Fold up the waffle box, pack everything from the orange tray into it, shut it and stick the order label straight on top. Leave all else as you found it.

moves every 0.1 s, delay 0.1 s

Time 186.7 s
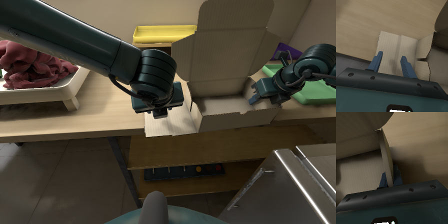C542 R575583354493587549599500515009e627539269 L493574334498581559599491515050e427496292 E496542

L495502489503499502500e503493495
L489505478505499504500
R500502500501500500500 L488505474506499504500
L488505475506499504500
L487506474505499504500
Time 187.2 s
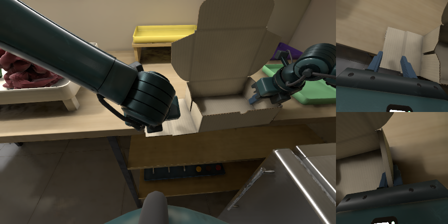C542 R575583354493587549599500515009e627539269 L488576324493575566599496516050e430492289 E496542

L488506474505499504500
L488506474506499504500
L488506476505499504500
L493510483503500502500
L499516490e518505506
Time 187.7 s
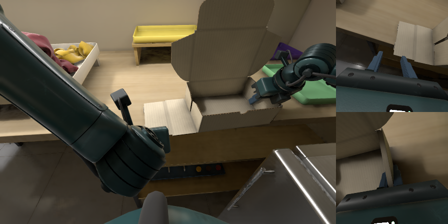C542 R575583354493587549599500515009e627539269 L482580311488568572599500516050e437491289 E496542

L501520494
L501520495
L500518499
L500516504
L499516507
